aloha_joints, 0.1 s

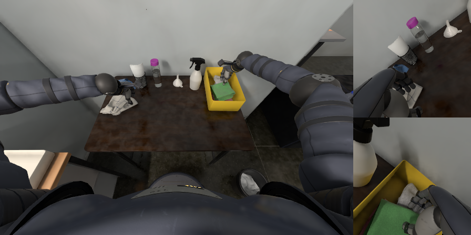R joints 82 32 -102 47 84 -43 22, 742 -306 776, -7 0 -100, 100 0 -7, 31, tips 15 23 124, 21 70 125, 4 70 125, -12 68 122, -29 70 109. L joints 91 57 -107 115 46 -62 78, 544 241 823, 0 0 -100, -100 -9 0, 40, tips 15 -19 124, 21 -74 125, 4 -74 125, -13 -75 122, -27 -76 110. Torso joints 603. Base. Head 0 57. Camera 120 0 1300, 54 0 -84, 0 -100 0
[1.588, 0.994, -1.872, 2.006, 0.796, -1.086, 1.366, 0.42, 0.015, -0.019, 0.124, 0.021, -0.074, 0.125, 0.004, -0.074, 0.125, -0.013, -0.075, 0.122, -0.027, -0.076, 0.110, 1.439, 0.550, -1.772, 0.819, 1.464, -0.753, 0.382, 0.33, 0.015, 0.023, 0.124, 0.021, 0.070, 0.125, 0.004, 0.070, 0.125, -0.012, 0.068, 0.122, -0.029, 0.070, 0.109, 0.603, 0.000, 0.000, 0.000, 0.002, 1.001]

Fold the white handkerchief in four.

[1.591, 0.995, -1.872, 2.007, 0.799, -1.087, 1.364, 0.42, 0.015, -0.019, 0.124, 0.021, -0.074, 0.125, 0.004, -0.074, 0.125, -0.013, -0.075, 0.122, -0.027, -0.077, 0.110, 1.510, 0.591, -1.811, 0.906, 1.470, -0.789, 0.427, 0.33, 0.015, 0.023, 0.124, 0.021, 0.071, 0.125, 0.004, 0.069, 0.125, -0.012, 0.070, 0.122, -0.028, 0.072, 0.109, 0.602, 0.000, 0.000, 0.000, 0.001, 1.001]
